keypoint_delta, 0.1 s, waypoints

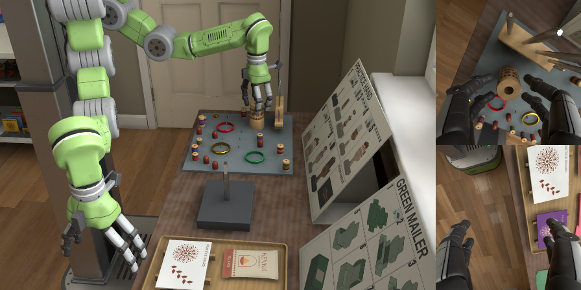R -250 636 639, 0 100 1, 94 1 -33, 126, tips 18 -74 147, 18 74 147, -18 74 147, -18 -74 147. L 94 682 1323, 0 100 0, 38 0 -92, 50, tips 18 33 147, 18 -33 147, -18 -33 147, -18 33 147. Base. Camera 771, -2 53 85, 100 5 0

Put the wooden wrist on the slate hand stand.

R500500500500501498501501503i500500500m500500500 L499507500502499499501500499t500500500i500500500m500500500r500500500
